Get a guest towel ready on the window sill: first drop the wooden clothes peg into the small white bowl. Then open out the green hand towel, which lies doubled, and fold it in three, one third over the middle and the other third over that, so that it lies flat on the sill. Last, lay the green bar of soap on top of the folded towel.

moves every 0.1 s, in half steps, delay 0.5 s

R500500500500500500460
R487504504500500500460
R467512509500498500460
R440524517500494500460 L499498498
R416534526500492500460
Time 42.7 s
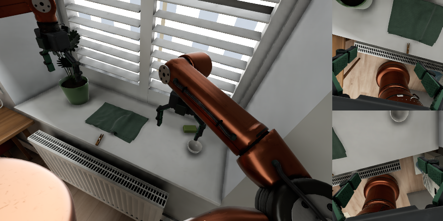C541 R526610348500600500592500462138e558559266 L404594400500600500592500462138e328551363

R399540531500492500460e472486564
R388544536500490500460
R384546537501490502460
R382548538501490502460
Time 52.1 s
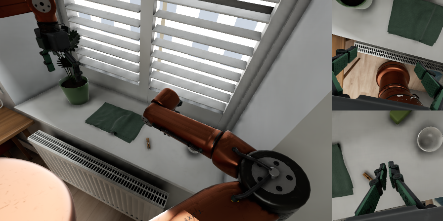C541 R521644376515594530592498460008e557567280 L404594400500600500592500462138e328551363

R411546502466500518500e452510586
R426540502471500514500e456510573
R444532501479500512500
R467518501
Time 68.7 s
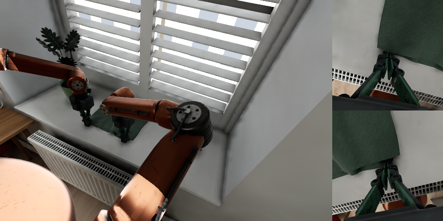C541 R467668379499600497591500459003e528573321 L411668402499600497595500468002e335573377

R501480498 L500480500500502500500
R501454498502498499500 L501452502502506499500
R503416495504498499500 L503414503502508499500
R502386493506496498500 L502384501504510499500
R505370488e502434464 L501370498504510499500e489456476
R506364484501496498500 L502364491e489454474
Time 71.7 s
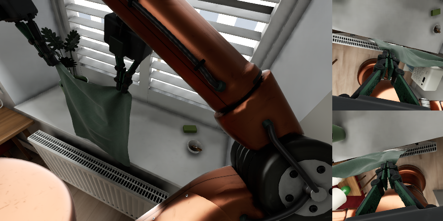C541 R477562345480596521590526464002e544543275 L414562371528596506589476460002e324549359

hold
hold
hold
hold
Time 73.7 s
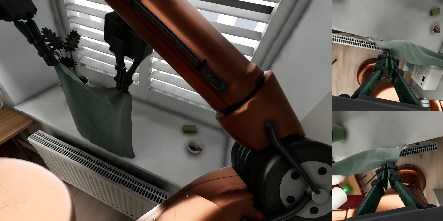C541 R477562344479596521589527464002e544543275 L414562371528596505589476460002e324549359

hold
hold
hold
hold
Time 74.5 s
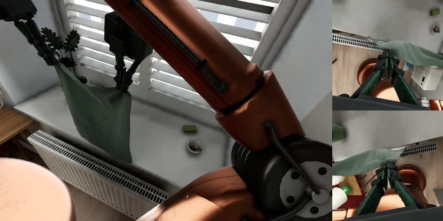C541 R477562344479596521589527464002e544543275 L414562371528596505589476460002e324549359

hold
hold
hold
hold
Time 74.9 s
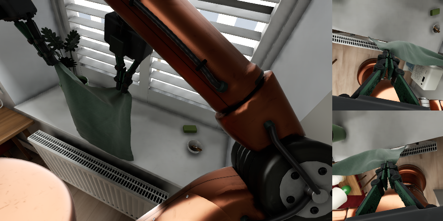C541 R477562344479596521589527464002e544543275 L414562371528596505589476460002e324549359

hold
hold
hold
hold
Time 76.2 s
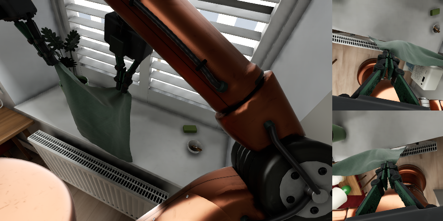C541 R477562344479596521589527464002e544543275 L414562371528596505589476460002e324549359

R527536565499502490500 L529536567495500505500
R534548582499502488500 L536550581496500507500
R536558590497502488500e487514549 L540560589496500507500
R536566592497500488500e486516552 L540568590496500509500
R537578593495500489500 L541578592499500511500
R536586592493500490500 L540586590499500513500e552516531
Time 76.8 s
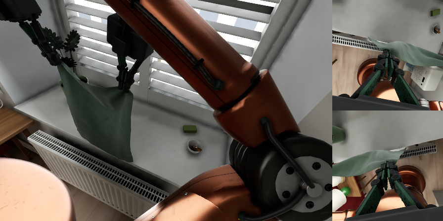C541 R479564348481596521590525464002e544544276 L416564375527596504589476461002e326549360

R536592592491502490500 L540592589502500514500
R536596590491502490500 L537594587502500514500
R535596588491500490500 L537596585504500513500
R535598588491500490500e473536566 L539596585504500513500
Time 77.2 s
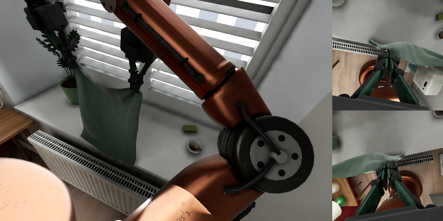C541 R484573363488598518591519463002e542546284 L422574389523597501590480461002e333551366

R535598588492500492500 L539598585504498513500
R535600586493500491500 L539598587506498513500
R535600586498500492500 L539600585507498510500
R535602586502500491500 L537602585508500508500
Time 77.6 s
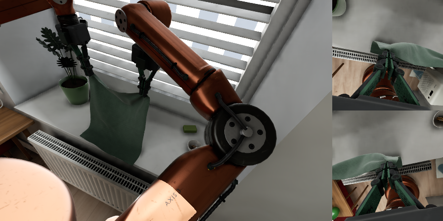C541 R491589378493599512592511462002e539551295 L429589404515599501591487461002e343554371

R534602584508502492500e485550544 L536600583509500504500e555540520
R534602582514502492500e493548533 L536600583513500501500
R533602580519500493500e501550525 L534602582513500496500
R535604579523500493500e509554518 L534604582515500494500
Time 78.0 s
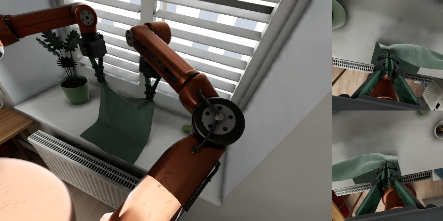C541 R496605392497600507592505462002e534558307 L435605418507600502592495461002e355559377

R535604579526500495500e515560515 L534604582516500491500
R533604580526500497500e514562513 L536604581518500491500
R533600580528500496500e512560513 L536600581520500490500
R533596580529500494500e510558512 L536596581522500490500
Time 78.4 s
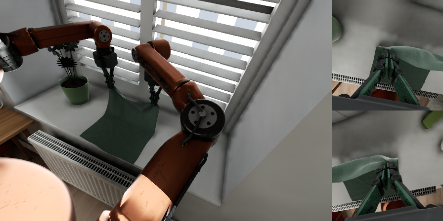C541 R502622406502600510592502461002e531567315 L441622432504600506592499461002e365566381

R533590580531500493500e509558510 L534588582523500487500
R535584579533500493500 L533582580525500487500
R533576580535500492500 L533576580529500486500
R532570576535500492500 L532570576529500485500
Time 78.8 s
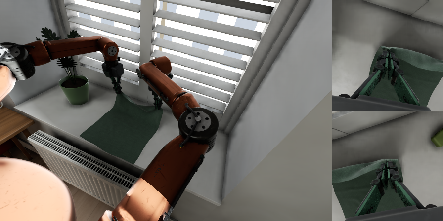C541 R508640419504597522592505462002e532576319 L447640446508599514592498461002e371576384

R527558567532500495500 L528558569527500486500
R522544554528500496500 L524544556523500487500
R514526534 L514522535518500489500
L509510516
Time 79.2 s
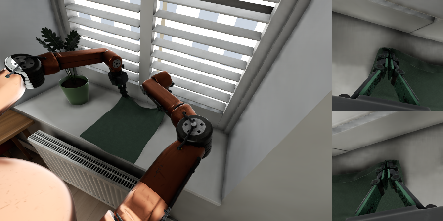C541 R514655433508592537592507462002e533586321 L453655459514596526592498461002e376586386

L504500505505500496500
R499498502504500499500
hold
hold
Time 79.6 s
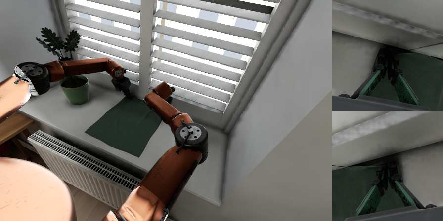C541 R518665443511585552593510464002e533595323 L457665470520590539592497460002e379594387

hold
hold
hold
R501496498 L500496500
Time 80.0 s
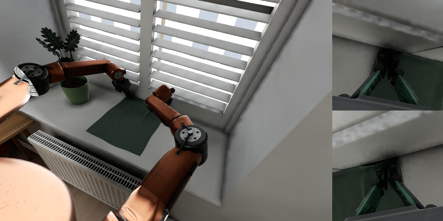C541 R519666445512583554593510464002e533597323 L458665471522588542592496460002e378595387

hold
hold
R500496500
L499498498
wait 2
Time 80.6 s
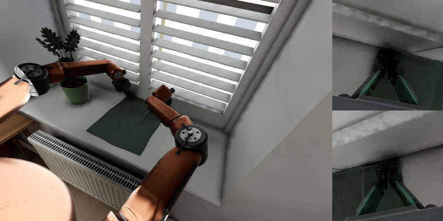C541 R519666445512583555593510464002e534598323 L458665471522588542592496460002e378595387

R492482488492500502500 L494480487497500503500
R486462473487500504500e494464502 L488460472491500505500
R477436457478500504500e491444498 L478434452486500508500
R472418439471500506500e489434497 L470418438480500510500
R467418426465500508500e487438498 L464418425477500513500
R462424417460500507500e481438499 L460424416471500515500
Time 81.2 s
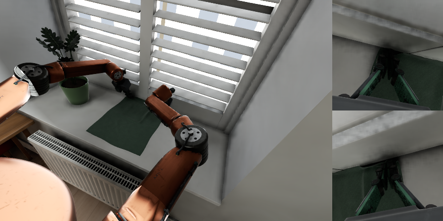C541 R519665445512583555593510464002e534597323 L458665471522588542592496460002e378595387

R455438409459498508500 L457436406468500518500
R451454402457498508500 L453454399466500518500
R450482398460500507500 L452484395468500518500
R452506397464500506500 L452508395473500514500
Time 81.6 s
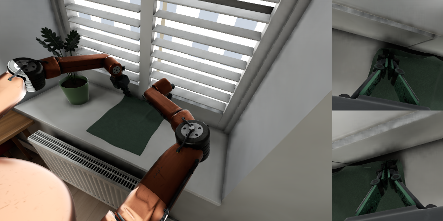C541 R516657439510588546592509463002e533590322 L455656465519591536592497460002e375588386

R456530402472500504500e517494485 L453530401478500510500
R460546411480500502500e522502483 L457546408486500508500
R465558421486500502500e526508482 L460558418
R467562428490500501500e526512482 L467562426493500504500
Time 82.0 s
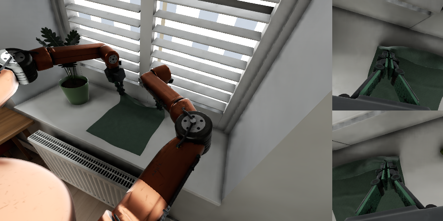C541 R509646425506596526592505462002e531581321 L448646451511597521592498461002e371580385

R472562437e524514483 L469562436e456508498
R476560444e523514485 L473562443e464508498
R480554452 L476558453
R485546461498502501511 L480548460500500500512
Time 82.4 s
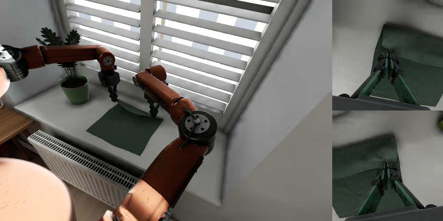C541 R502649409503599511592501462002e533580319 L440649435505600509592499461002e363579385

R494530471 L481530476
R505512482500500500521 L481512491500500500524
R515498487 L482500501
R516494491501500502513 L483494505498500501530
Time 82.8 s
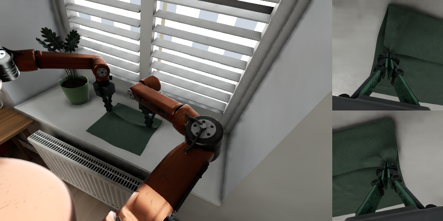C541 R497660399503600507592499462002e537582316 L435659424503600507592500461002e355580384

R513494494 L485494506
R511494495 L489494505
hold
hold
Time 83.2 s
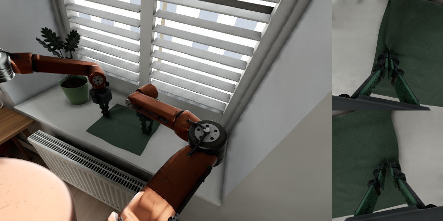C541 R495666393503600506592499461019e540583314 L432665419503600507592500461002e351581384

hold
hold
R496476493 L495476491
R490454480498500501490 L492454479498500501490
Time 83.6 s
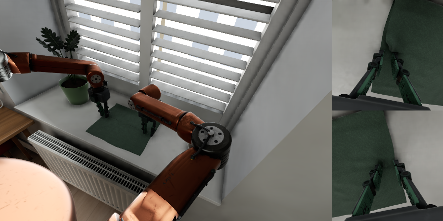C541 R498665392503600506592500461032e542583312 L429665420503600506592500461025e349581384

R476440453494500502500 L484440451496500501500
R460446424490500503500e509462474 L477446419492500502500
R447472403488500503500e515470471 L472472394489500505500
R441494394487498504500e512476476 L472494385487500506500
R446508403488498503500 L475508397489500505500
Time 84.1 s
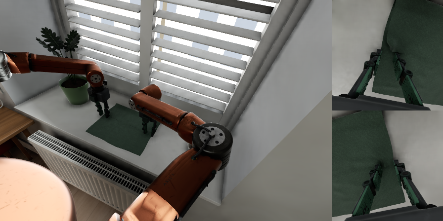C541 R498664392502600506592500461032e542583312 L429664420502600506592500461032e348581384

R458512425490500503500 L479512419491500505500
R474508453 L488508449
R487502477
R495500491497500503500
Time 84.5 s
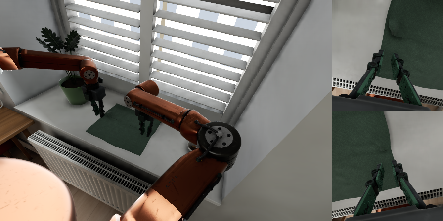C541 R493656382501600503592500461022e544577308 L426656409502600503592500461022e343576381

L499500496
hold
R500498500500500500500
hold
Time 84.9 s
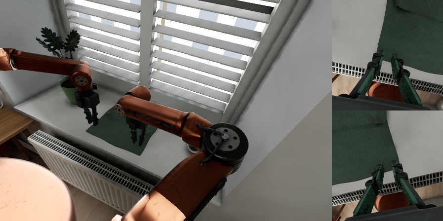C541 R485657368500600498592499461022e546576305 L422657395499600498592500461022e339576380

R500500500
L500502500
hold
hold
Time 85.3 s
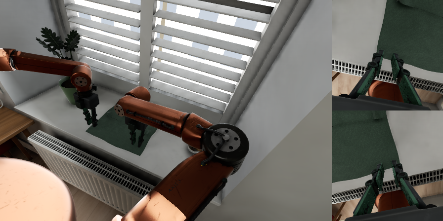C541 R485657367499600496592500461022e546576305 L422657394499600498592500461022e339576380

hold
L499498498
hold
hold
